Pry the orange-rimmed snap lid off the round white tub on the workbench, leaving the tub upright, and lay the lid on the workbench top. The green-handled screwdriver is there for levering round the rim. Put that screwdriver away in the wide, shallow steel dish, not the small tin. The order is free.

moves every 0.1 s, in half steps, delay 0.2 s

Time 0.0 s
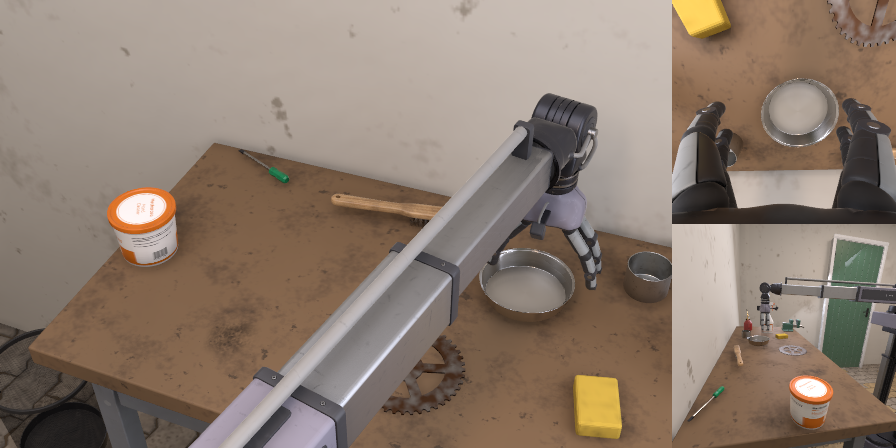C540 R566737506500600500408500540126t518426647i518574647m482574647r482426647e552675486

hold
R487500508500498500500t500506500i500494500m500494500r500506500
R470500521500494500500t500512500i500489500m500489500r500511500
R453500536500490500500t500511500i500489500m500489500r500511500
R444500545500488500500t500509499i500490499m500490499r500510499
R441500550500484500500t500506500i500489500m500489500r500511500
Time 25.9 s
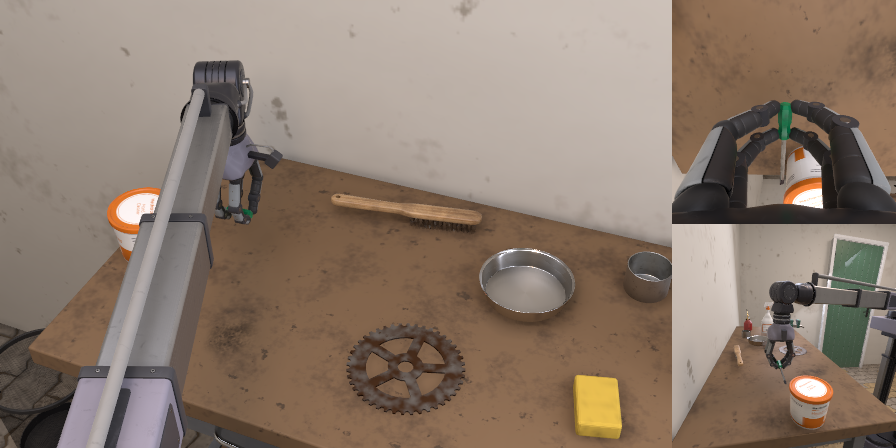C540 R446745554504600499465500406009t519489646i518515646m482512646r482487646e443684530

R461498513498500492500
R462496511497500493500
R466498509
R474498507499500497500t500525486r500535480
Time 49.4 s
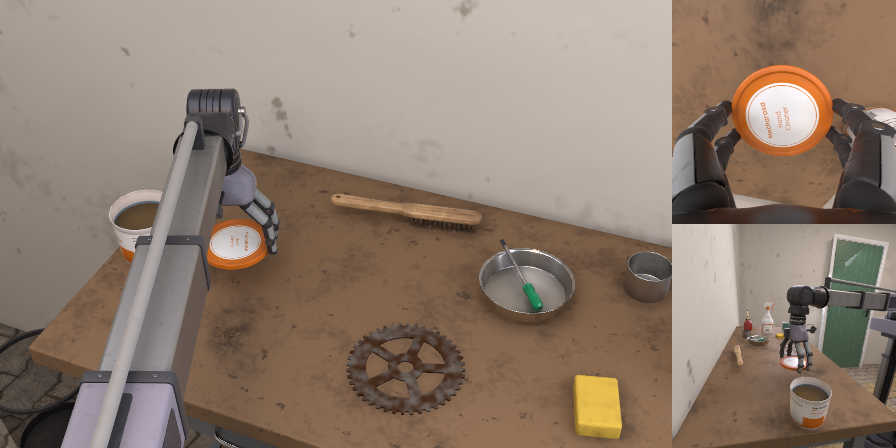C540 R446748536501600500400501506109t519435648i518560647m482558648r482439647e444687512

R500554500e500546500
R500548500e500546500
R500532500e500532500
hold
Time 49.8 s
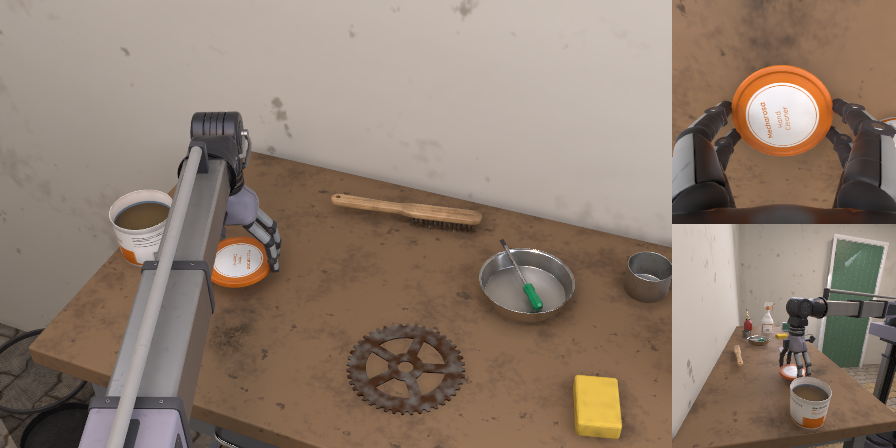C540 R446759536501600500400501506109t519435648i518560647m482558648r482439647e444699512

hold
hold
hold
hold
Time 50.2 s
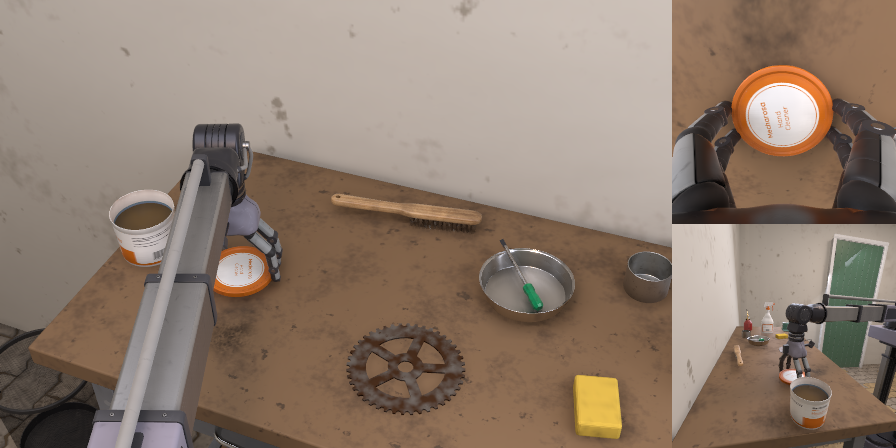C540 R446762536501600500400501506109t519435648i518560647m482558648r482439647e444701512

Rt499509502i501480502r501520502
R500502500
R500504500
R500508500
R500508500
R500510500
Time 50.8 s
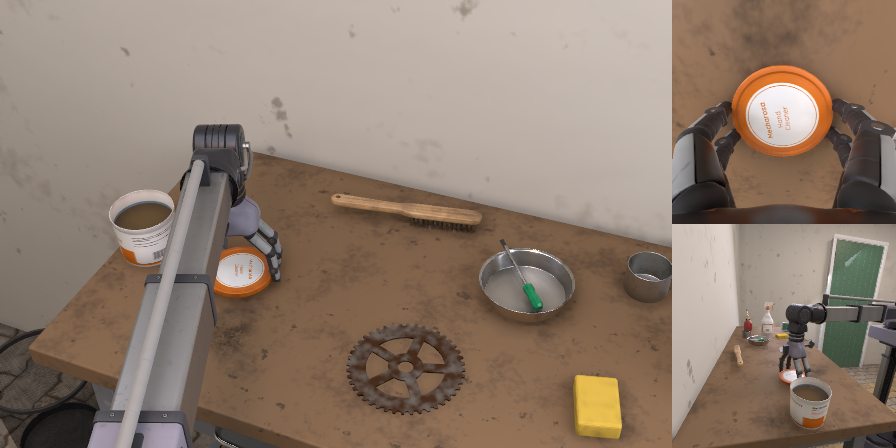C540 R446763536501600500400501506109t518435648i518560647m482558648r482439647e444701512

R500508500
R500498500e498498499
Rt500510502i500481502m500485502
hold
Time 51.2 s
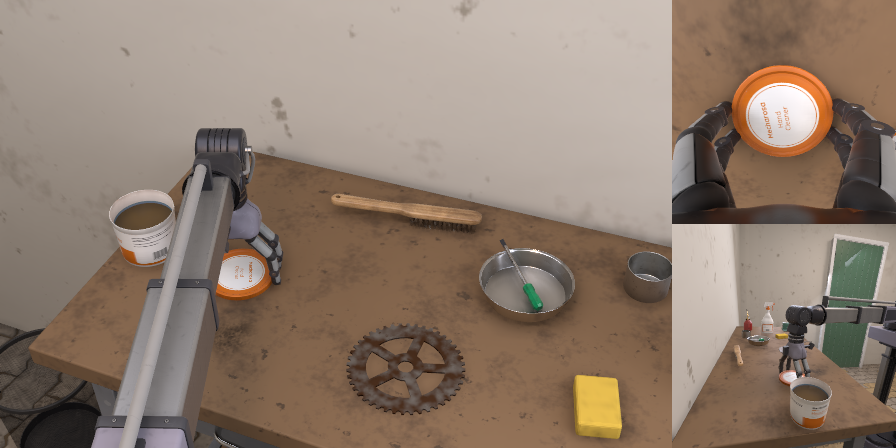C540 R446764536500600500400500506109t518435648i518560647m482558648r482439647e445702511

hold
hold
Rt500506501i500488501m500491501r500512501
R500500500t500501500i500498500m500498500r500502500
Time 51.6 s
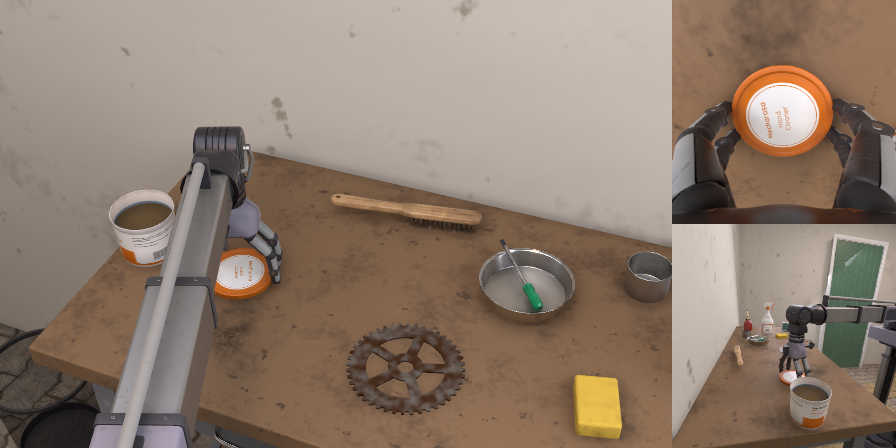C540 R446764536501600500400501506109t518436648i518560647m482558648r482439647e444702512

Rt500499500i500501500m500501500r500499500
Rt500499500i500501500m500501500r500499500
Rt500498500i500502500m500502500r500498500
Rt500498500i500502500m500502500r500498500
Rt500494499i500508500m500509500r500493500
R500500500t500493499i500510500m500512499r500491500
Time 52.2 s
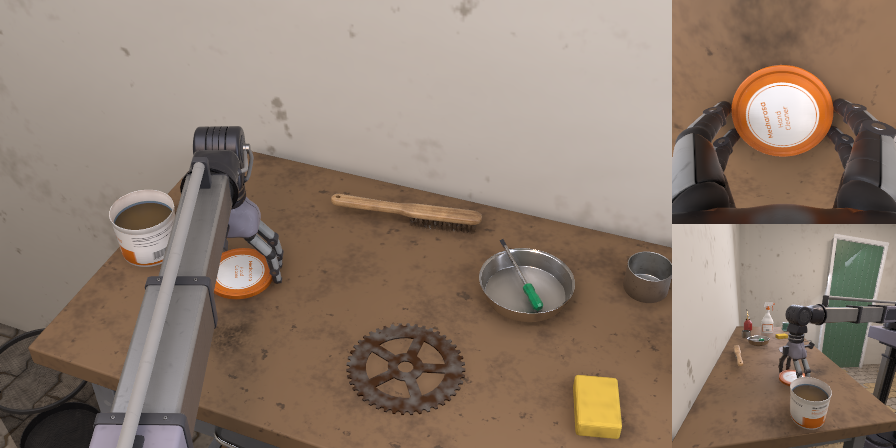C540 R446763536501600499400501506114t518433647i518563647m482561647r482436647e444702512

R500492500i500508500e500492500
R500476500t500498500i500504500r500496500e500476500
R500458500m500502500e500462500
R500446500e500454500
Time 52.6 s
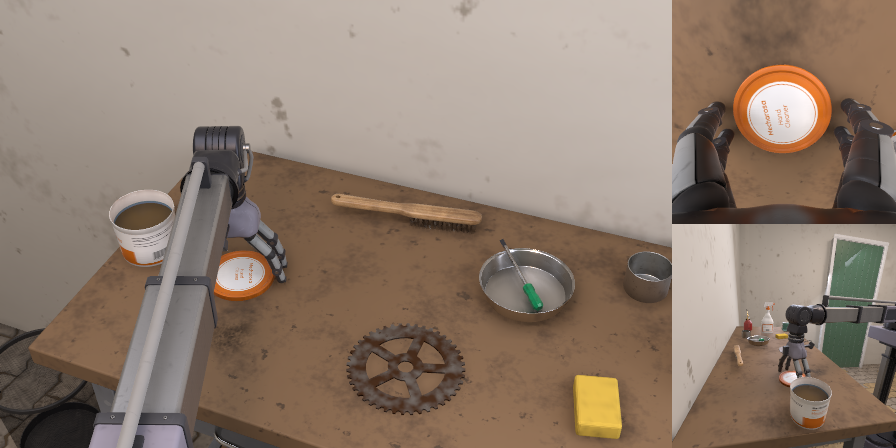C540 R446762536501600499400501506126t518425646i518573647m482572647r482427646e444700512

R500440500e500452500
R500440500e500454500
R500442500e500454500
R500442500e500454500
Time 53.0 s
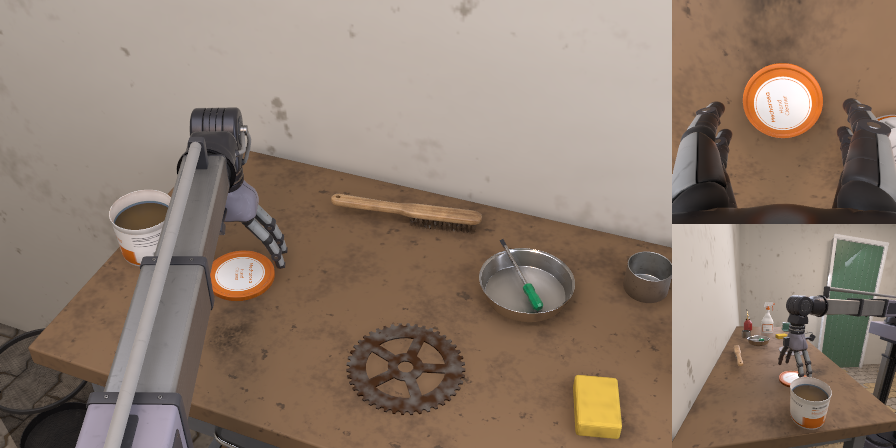C540 R446753536501600499400501506126t518425647i518574647m482574647r482426646e444690512

R500442500e500454500
R500448500e500454500
R500460500e500460500
R500478500
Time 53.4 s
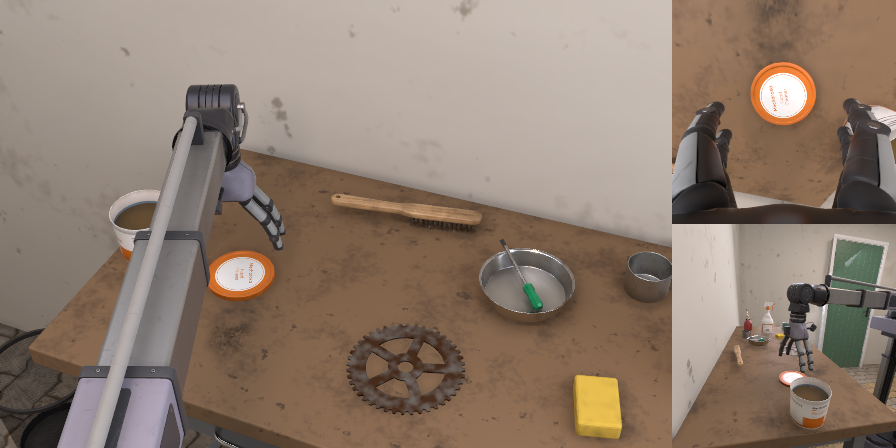C540 R446743536501600499400501506126t518426647i518574647m482574647r482426646e444680512

R500496500
hold
hold
hold
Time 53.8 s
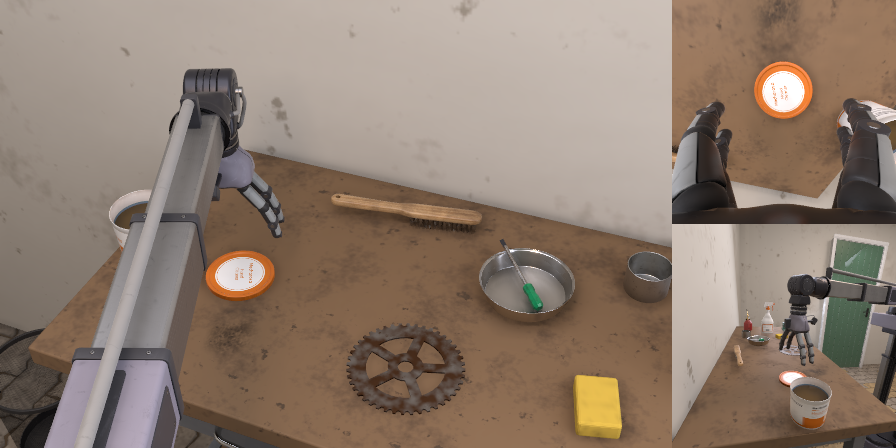C540 R446739536501600499400501506126t518426647i518574647m482574647r482426646e444677512

hold
hold
hold
hold
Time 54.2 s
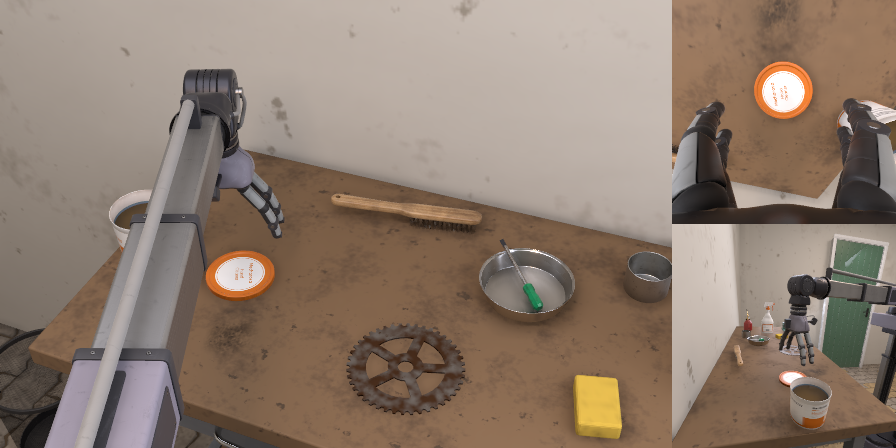C540 R446739536501600499400501506126t518426647i518574647m482574647r482426646e444677512

hold
hold
hold
hold
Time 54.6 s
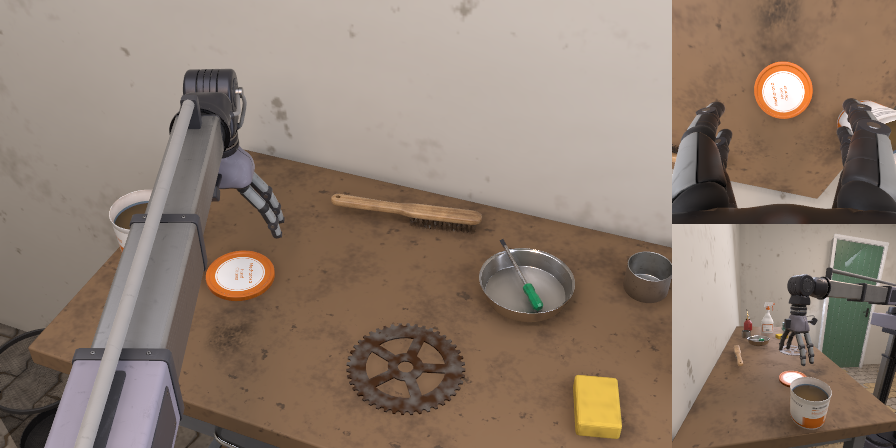C540 R446739536501600500400501506126t518426647i518574647m482574647r482426646e444677512

done
